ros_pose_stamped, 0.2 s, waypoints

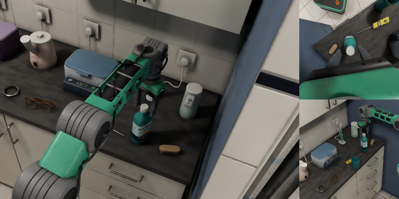R 543 400 191, 0 0 -100, -45 89 0, 62. Camera 144 -296 1026, 36 61 -70, 91 -41 11
pose: {position: {x: 0.5433, y: 0.4003, z: 0.1912}, orientation: {x: 0.232, y: -0.973, z: 0.000, w: 0.000}}
gripper: {position: 0.0616}

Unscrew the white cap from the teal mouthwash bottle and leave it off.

pose: {position: {x: 0.5425, y: 0.4014, z: 0.1903}, orientation: {x: 0.016, y: -1.000, z: 0.000, w: 0.000}}
